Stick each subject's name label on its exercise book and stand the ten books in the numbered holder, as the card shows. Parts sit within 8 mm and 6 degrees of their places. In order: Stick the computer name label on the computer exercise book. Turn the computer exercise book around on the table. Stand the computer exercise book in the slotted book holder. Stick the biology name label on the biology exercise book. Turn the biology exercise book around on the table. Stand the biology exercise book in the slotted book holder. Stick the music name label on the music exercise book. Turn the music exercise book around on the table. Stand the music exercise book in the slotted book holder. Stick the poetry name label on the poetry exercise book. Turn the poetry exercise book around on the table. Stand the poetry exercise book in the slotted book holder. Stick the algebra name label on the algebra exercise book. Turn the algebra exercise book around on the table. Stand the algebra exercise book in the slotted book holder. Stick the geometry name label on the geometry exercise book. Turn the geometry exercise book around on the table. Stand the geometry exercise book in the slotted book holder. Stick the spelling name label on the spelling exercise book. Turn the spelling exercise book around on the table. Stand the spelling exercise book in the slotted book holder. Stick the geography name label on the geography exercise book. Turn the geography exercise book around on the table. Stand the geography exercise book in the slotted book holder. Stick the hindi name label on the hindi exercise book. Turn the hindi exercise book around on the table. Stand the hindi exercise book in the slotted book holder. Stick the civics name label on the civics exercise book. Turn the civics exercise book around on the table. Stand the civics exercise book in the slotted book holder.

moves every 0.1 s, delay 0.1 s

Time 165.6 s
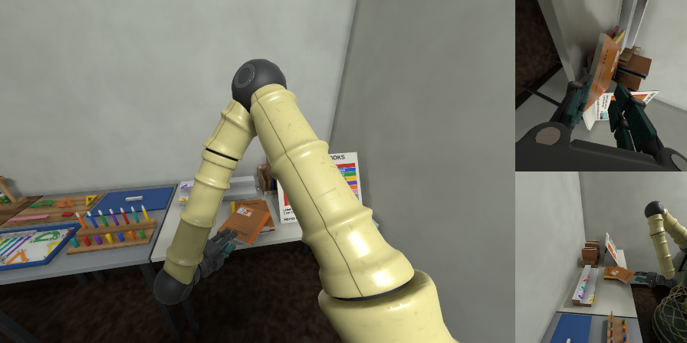C527 R475625365542533585515406530036e500503355 E471528

hold
hold
R502508503504500498500e478503490
R506515509508499496500e457506480
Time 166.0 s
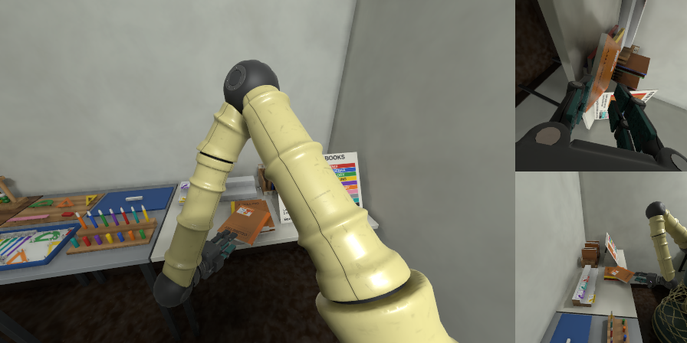C527 R475625365543532585514405529036e498503354 E471528

R508514516508499496500e460504478
R510509520505500497500e474500482
R512506521e491499493
R510505518500500500464
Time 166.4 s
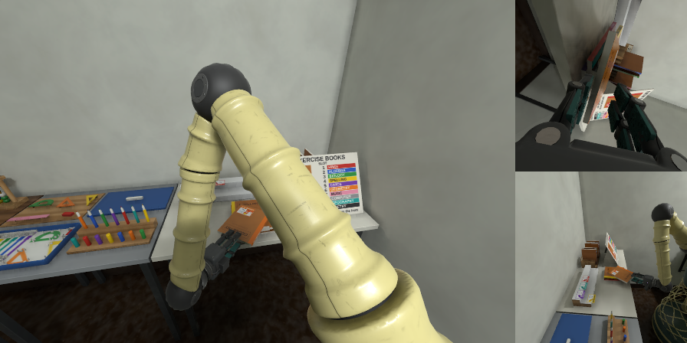C527 R479631371544521588509402519036e483505347 E471528

R505502509
R501497501
R499492499
R500491499
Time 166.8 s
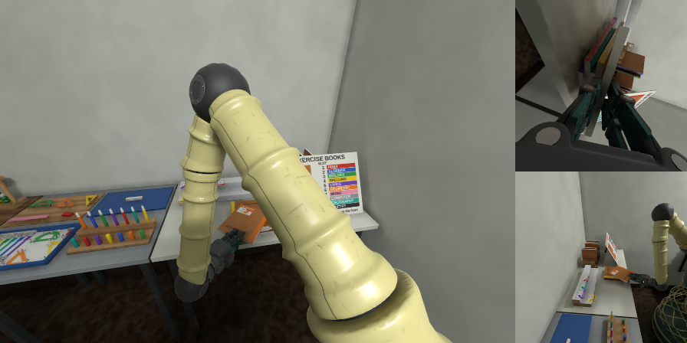C527 R481632376544520588509402518013e483505346 E471528

R500494499
hold
hold
hold
